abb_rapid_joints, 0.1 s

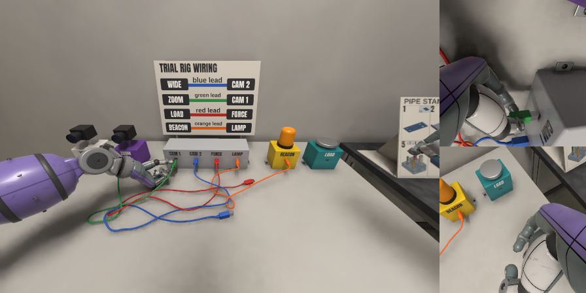R joints 155 89 -87 113 -77 96 -91, 420 -344 243, 5 66 -75, 61 -61 -50, 10, tips 17 29 106, 18 65 108, 6 43 74, -10 40 66. L joints 101 62 -76 96 105 -39 151, 627 184 49, 64 -77 -4, 9 1 100, 1, tips 15 -35 124, 16 -58 125, 7 -45 63, -10 -43 55. Torso joints 331. Base. Camera 202 1 393, 85 1 -52, 1 -100 0
T_ROB_R: MoveAbsJ [155.4,89.0,-86.9,112.7,-77.0,96.5,-90.6], vmax, fine, tool0;
T_ROB_R: g_MoveTo 10.4;
T_ROB_R: Set_thumb [17.2,28.8,106.5];
T_ROB_R: Set_index [17.6,65.5,107.7];
T_ROB_R: Set_middle [5.9,43.0,74.1];
T_ROB_R: Set_ring [-10.3,40.0,65.6];
T_ROB_L: MoveAbsJ [100.5,62.1,-76.4,95.6,105.0,-38.9,151.3], vmax, fine, tool0;
T_ROB_L: g_MoveTo 1.3;
T_ROB_L: Set_thumb [15.4,-35.2,124.5];
T_ROB_L: Set_index [15.7,-58.3,125.5];
T_ROB_L: Set_middle [6.6,-44.7,62.9];
T_ROB_L: Set_ring [-10.1,-43.1,55.4];
Set_torso [330.6];
Set_base [0.0,0.0,0.0];

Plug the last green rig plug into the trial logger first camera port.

T_ROB_R: g_MoveTo 10.2;
T_ROB_R: Set_thumb [17.2,29.0,106.0];
T_ROB_R: Set_index [18.0,65.7,107.2];
T_ROB_R: Set_middle [5.8,43.3,73.7];
T_ROB_R: Set_ring [-10.3,40.0,65.7];
T_ROB_L: MoveAbsJ [100.4,61.2,-75.9,93.8,106.1,-39.8,149.6], vmax, fine, tool0;
T_ROB_L: g_MoveTo 0.0;
T_ROB_L: Set_thumb [16.6,-45.8,121.4];
T_ROB_L: Set_index [17.1,-48.1,122.2];
T_ROB_L: Set_middle [6.5,-44.7,63.5];
T_ROB_L: Set_ring [-10.1,-43.1,55.3];
Set_base [0.0,0.1,0.0];
